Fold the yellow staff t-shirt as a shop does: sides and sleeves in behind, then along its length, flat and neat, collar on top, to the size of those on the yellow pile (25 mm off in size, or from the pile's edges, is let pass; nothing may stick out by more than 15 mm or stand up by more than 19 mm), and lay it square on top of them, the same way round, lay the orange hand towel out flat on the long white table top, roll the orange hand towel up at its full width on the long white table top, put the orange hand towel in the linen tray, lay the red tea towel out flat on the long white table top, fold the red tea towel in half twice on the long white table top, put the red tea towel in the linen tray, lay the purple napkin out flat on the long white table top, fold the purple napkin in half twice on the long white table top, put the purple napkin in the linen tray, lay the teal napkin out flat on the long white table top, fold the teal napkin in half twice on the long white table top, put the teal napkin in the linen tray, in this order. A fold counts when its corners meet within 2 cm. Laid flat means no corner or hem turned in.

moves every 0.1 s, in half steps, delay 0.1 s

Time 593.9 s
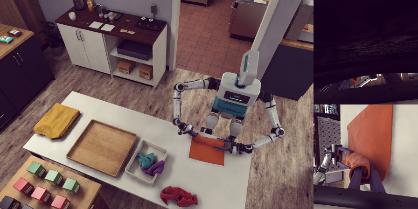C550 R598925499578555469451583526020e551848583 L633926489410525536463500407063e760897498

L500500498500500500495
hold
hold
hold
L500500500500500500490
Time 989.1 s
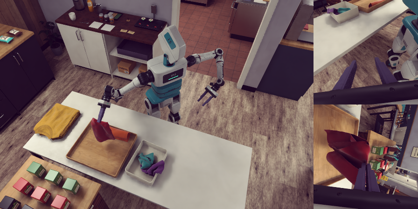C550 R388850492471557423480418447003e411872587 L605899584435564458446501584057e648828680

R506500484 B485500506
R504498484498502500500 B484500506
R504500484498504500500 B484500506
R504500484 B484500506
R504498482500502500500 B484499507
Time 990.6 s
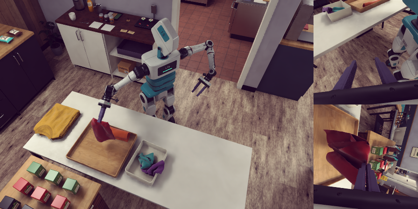C550 R388850492471557423480418447003e397866594 L594899614439564453440501580057e630827713

R504500484500504500500 B485500506
R504498484 B485500506
R504498486500502500500 B485500506
R502500486 B485500506
R502500486500502500500 B486500506
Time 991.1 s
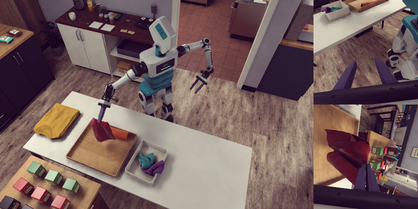C550 R388850492471557423480418446003e394863595 L590899623440564452438501578057e624827723

R504500486500504500500 L500500498 B486500505
R502500488 B487500505
R500500490498502500500 B488500505
R502500490 B488500505
R502500490500502500500 L500500498 B489500504
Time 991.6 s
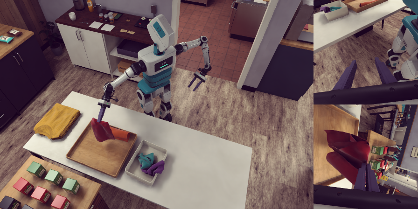C550 R388850492471557423480418447003e391862597 L587899630441564451436501577057e618827731

R500498492 L498500498 B490500504
R500500492500502500500 B491500503
R502500490 B491500503
R500500492 B492500503
R500498494500502500500 B493500503
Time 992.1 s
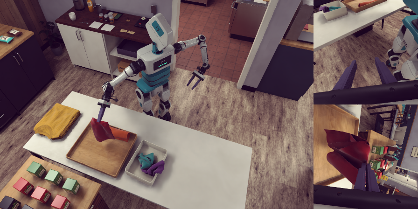C550 R387850493471557423480418447003e388860598 L584899635441564450435501576057e615828737

L500500498 B494500502
R500500496 B495500502
L500500498500502500500 B496500502
R500500498 B497500501
R500500498500502500500 B498500501
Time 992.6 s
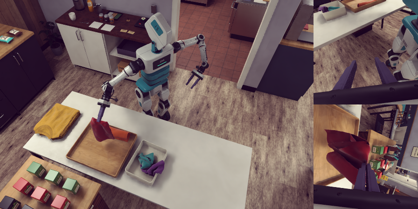C550 R387850493470557423480418446003e387860598 L582899638441564450436501577057e613828739

R498500500 L500500500
R500500498
R504500498 L500500498 B500500499
R504500496 B500500498
R504498498 L498500496 B500500496
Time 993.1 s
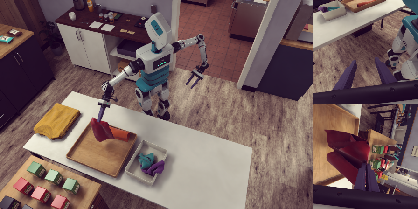C550 R387850493470557424479418447003e387859598 L582899637441564450436501577057e613828739

R506498498498498500500 L498500496500502500500 B500500495
R508500496 L498500496 B500500494
R512502492500498498500 B500500493
R516500490500498498500 L498500496 B499500491
R518500490500496500500 L498500496500502500500 B499500490
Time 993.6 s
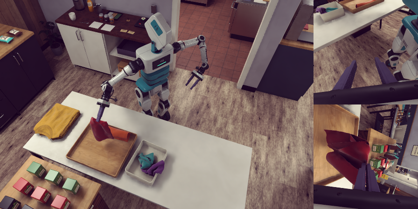C550 R385850494469557424478418447003e385858600 L581899634439564452438500579057e615829735

R520498490 L498500496 B500500489
R524498486500496500500 B501500488
R528500484500496500500e496484490 L500500496 B500500487
R530500484500494500500e496482490 L498500496500502500500 B500500485
R532500483500494500500 B500500484
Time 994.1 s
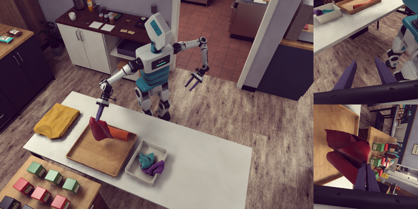C550 R383850495468557424478418447003e381855602 L578899629436564456444501583057e619830727

R536500479500494498500 L498500498 B500500483
R540500475498494500500 L498500496 B500500483
R542498475498492500500 B500500482
R544498475500492500500 L500500498 B500500481
R544500475500492500500 L500500498500502500500 B500500480
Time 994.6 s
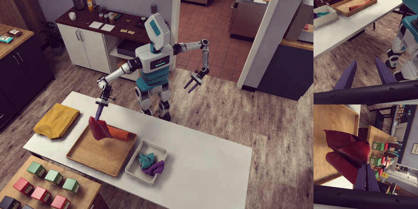C550 R382850496468557424478418447003e376850605 L575899622434564461450501586057e622830718

R548500471500492500500 L498500496 B500500479
R550500471500492498500 B500500478
R552498471500492498500e498460478 L498500498 B500500478
R553500469498490500500e498454478 B500500477
R555500467500490500500 B500500477
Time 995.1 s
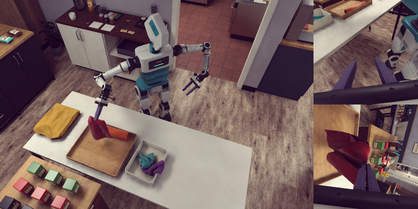C550 R380850497467557425477418448003e370840609 L570898615430564467458501591057e626831706

R555500467500490500500 B500500477
R555498467500490500500 L500500498 B500500476
R557500467500490498500 B500500475
R557500465498490498500 L500500498500502500500 B500500476
R559500465500490500500 L500500500 B500500476
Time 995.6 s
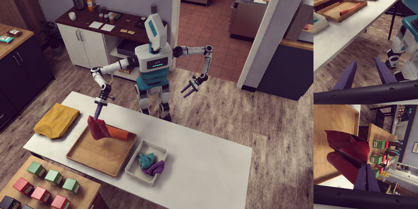C550 R379850497467557425477418448003e366825612 L564899608427564474467501594057e629831693

R561498465500490500500 B500500476
R559498465500490500500 B500500475
R559500465500490500500 B500500475
R559500465500490498500 B500500476
R559500463500490498500 B500500476
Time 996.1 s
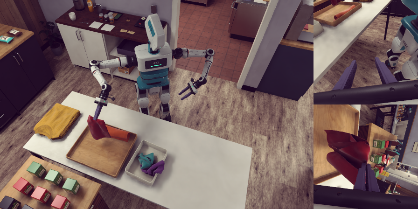C550 R379850497467557425477418448003e367808614 L558899601425564482476500597057e630831679

R561498463500488500500 B500500476
R559498465498490500500 B500500477
R559500467498490500500 B500500478
R559500465500490500500 L502500502500498500500 B500500478
R555498467500490500500 B500500478
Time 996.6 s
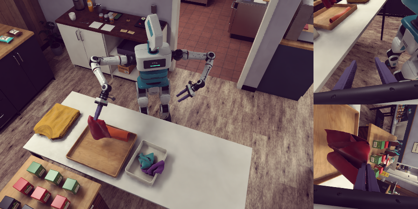C550 R380850497467557425477418448003e370799614 L551899596424564488485500599057e630831667

R553498469500490500500 B500500479
R551500469500492500500 B500500480
R553500469500492498500 L502500502 B500500480
R551498469498492500500 B500500481
R548500471498492500500 L502500502 B500500482
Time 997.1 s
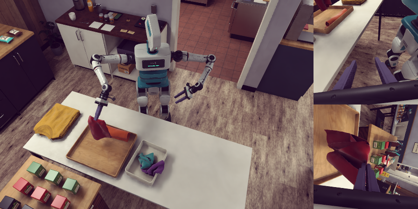C550 R380850497467557425477418448003e373794614 L546899591423564494492500600057e629831657

R546500473500492500500 L502500502500498500500 B500500483
R546498473500492500500 L504500502 B500500484
R544500475500492500500 B500500486
R540500477500494500500 L502500502 B500500487
R536500477500494500500 L502500502 B500500487
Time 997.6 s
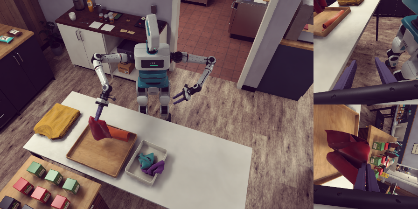C550 R382850496468557424478418447003e376793614 L541899589423564498497500600057e628830650

R534498479500494500500 L502500502500498500500 B500500488
R530498482498494498500 L502500500 B500500490
R530500484 L504500502 B500500491
R526500486500496500500 L504500502 B500500492
R524500488 L504500502 B500500494
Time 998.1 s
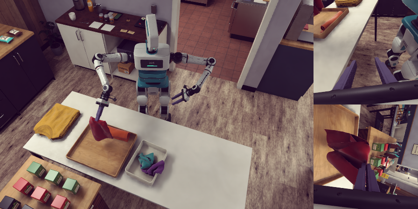C550 R383850495469557424478418447003e379792614 L539899587423564500500500600057e628830646

R520500490500496500500 L504500502500498500500 B500500495
R516500490 L504500502 B500500496
R512500492 L504500502 B500500497
R510500494500498500500 L504500502
R510498496 L504500502500498500500
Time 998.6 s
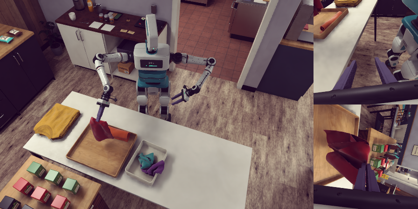C550 R385850494470557424479418447003e380792613 L539899587423564500501500600057e628829645

R510498496 L504500502
hold
hold
hold
hold
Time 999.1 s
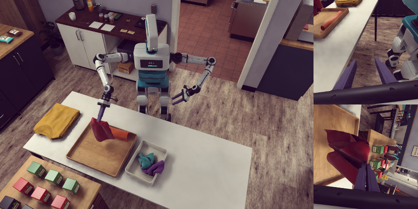C550 R387850493470557424479418447003e381792612 L539899587423564499500500600057e628828646

hold
hold
hold
hold
hold
hold
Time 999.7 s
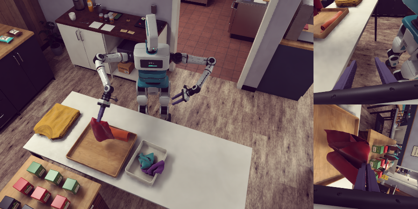C550 R387850493470557424479418447003e381792612 L539899587423564499500500600057e628828646

hold
hold
hold
R500500524506496504500
R497500548512490508500
R495498558514488508500
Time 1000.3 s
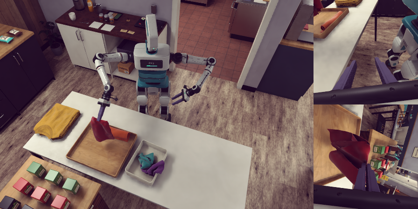C550 R386850498471559425484420443003e378790616 L539899587423564499500500600057e628828646

R493500558514490508500
R493502556514490508500
R495502556516490508500
R495500556516490510500
R493500556516488510500
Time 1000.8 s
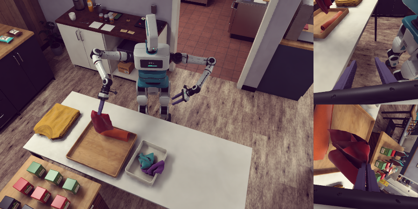C550 R385850514473567431496428431003e372788627 L539899587423564499500500600057e628828646

R493500558516484510500
R493502562516480510500
R493502564516478510500
R491500564516478510500
R491500562516478510500
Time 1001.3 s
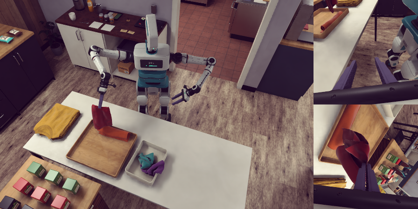C550 R383850531479574437516439423003e364790641 L539899587423564499500500600057e628828646

R491502562516478512500e473530544
R489502562516478512500
R489502562516476510500
R493506560516474510500
R495512558516472510500
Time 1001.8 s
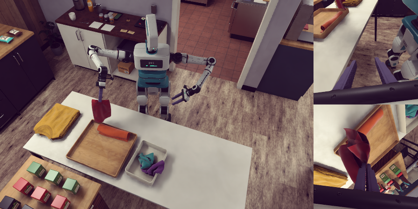C550 R381851548486581444540453422003e357801653 L539899587423564499500500600057e628828646

R497516556514470510500
R497516556514470510500
R497514556514470510500
R497514556514470510500
R497514556514470512500
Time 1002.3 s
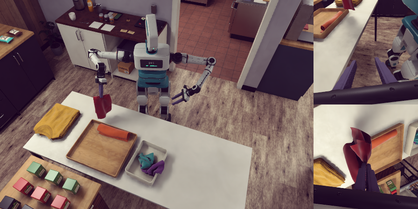C550 R380855564494587451565467432003e353818661 L539899587423564499500500600057e628828646

R495514554514470512500
R499516548512470510500
R501520540510468508500
R503522538508468508500
R503520538508468508500
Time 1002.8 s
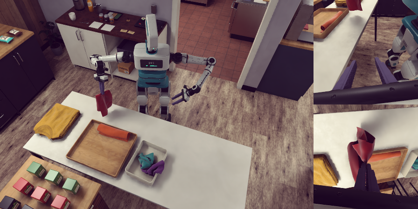C550 R381860576499591458586479453003e354836663 L539899587423564499500500600057e628828646

R505520538508468508500
R507520538508468506500e506530512
R505520538508468506500e506522516
R505518536508470506500e504514518
R502510520504482504500
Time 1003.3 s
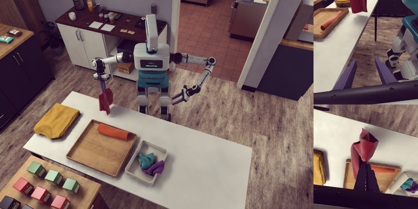C550 R382865586505594465597487480003e356845667 L539898587423564499500500600057e628828646

R500504506502494502500
hold
R500500500
hold
hold
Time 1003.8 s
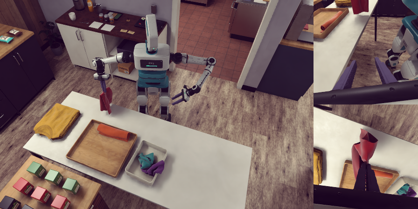C550 R382865587505594466598488482003e356846667 L539899587423564499500500600057e628829646

hold
hold
hold
hold
hold
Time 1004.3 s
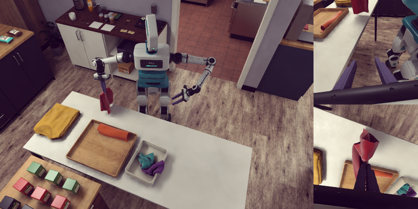C550 R382865587505594466598488482003e356846667 L539899587423564499500500600057e628829646

hold
hold
hold
hold
hold
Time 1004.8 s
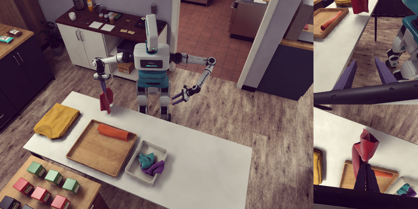C550 R382865587505594466598488482003e356846667 L539899587423564499500500600057e628829646

hold
hold
hold
hold
hold
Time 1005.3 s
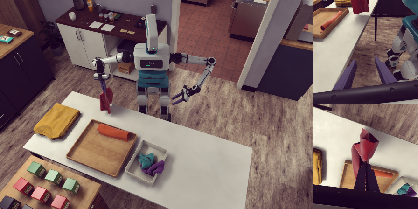C550 R382865587505594466598488482003e356846667 L539899587423564499500500600057e628829646

hold
hold
hold
hold
hold
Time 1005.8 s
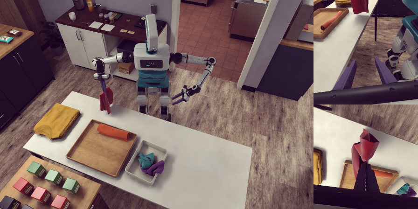C550 R382865587505594466598488482003e356846667 L539899587423564499500500600057e628829646

hold
R504502500500498500500
R508506498
R512508498502496502500e500500492
R514510496502494502500e500500488
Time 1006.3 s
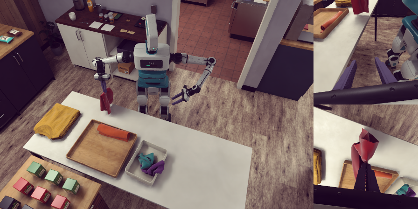C550 R384867587506594467598488484003e356845666 L539899587423564499500500600057e628828646

R518510494502494500500e500500488
R524512496502494500500e500500488
R526514494502492502500e500498486
R528514492502490502500e500496482
R530512492502490500500e500494480
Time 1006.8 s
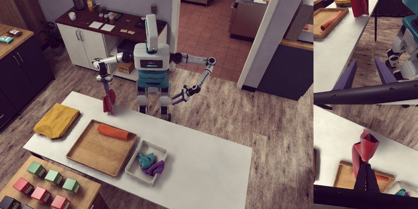C550 R390870585506595470599490490003e355845663 L539899587423564499500500600057e628828646

R532512493502490500500e500492480
R534512493502490500500e500490478
R532510493502492500500e502492476
R530508493502492502500e502498474
R532508493502490502500e505506468
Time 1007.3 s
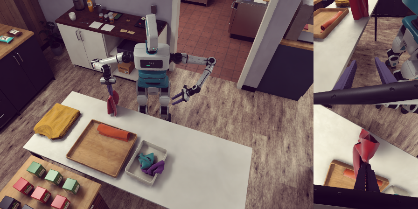C550 R399873583507596473600492498003e355842657 L539899587423564499500500600057e628828646

R534508493502488500500e509518462
R540508491504488500500e515528452
R550510491504484502500e523534438
R562508491504480504500e529532428
R576508491504474504500e539530415
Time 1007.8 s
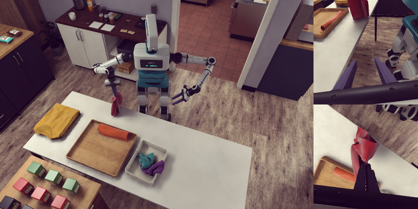C550 R411876581509597478599494512003e360850641 L539899587423564499500500600057e628828646

R592506492506468504500e548524405
R598504496506466504500e552510403
R594500500506466506500e547490415
R590498506504464506500e545476423
R592498512504460506500e549468427
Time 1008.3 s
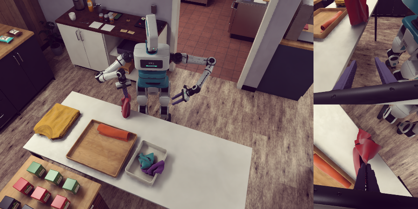C550 R437877580508599486591499542003e373850616 L539899587423564499500500600057e628828646

R598500520504454508500e559468425
R601502530504448508500e569470427
R587508535504450510500e563472439
R561510533504456508500e543462459
R538512529502464506500e520454478
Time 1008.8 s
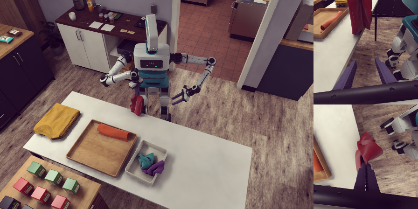C550 R460878588503600492563504577003e389841599 L539899587423564499500500600057e628828646

R522516526500470506500e508452486
R510516520500474506500e502454492
R500516516500478506500e494458498
R494514512500482504500e494462502
R492512508500486504500e490468504
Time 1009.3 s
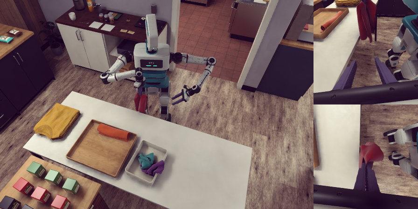C550 R463883593498600492543508590003e390829596 L539899587423564499500500600057e628828646

R490508504500490502500e492474506
R490506500500492502500e492478504
R492506500500494502500e494486504
Re496490502
hold
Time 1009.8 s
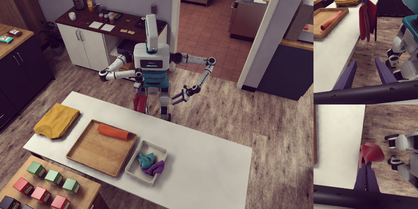C550 R461884594497600492536509593003e388823598 L539899587423564499500500600057e628828646

hold
hold
hold
hold
hold
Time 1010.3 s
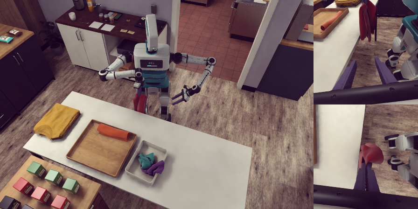C550 R461884594497600492537508593003e388823598 L539899587423564499500500600057e628828646

hold
hold
hold
hold
hold
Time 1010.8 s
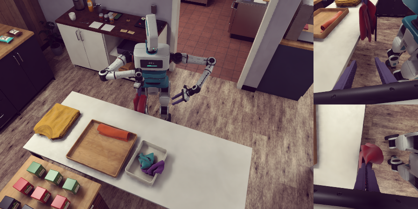C550 R461884594497600492537508593003e388823598 L539899587423564499500500600057e628828646

hold
hold
hold
hold
hold
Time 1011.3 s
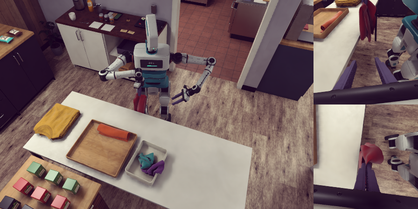C550 R461884594497600492537508593003e388823598 L539899587423564499500500600057e628828646

hold
hold
R498520498490500506500
R496538494480500510500
R496544494476500510500
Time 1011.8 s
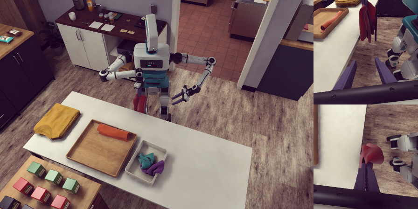C550 R460889593493599485536517592003e390825596 L539899587423564499500500600057e628828646

R496542494476500508500
R496540492476500508500
R496540492476500508500e536506483
R498536492478498508500e540492481
R498532490480498508500e538496483
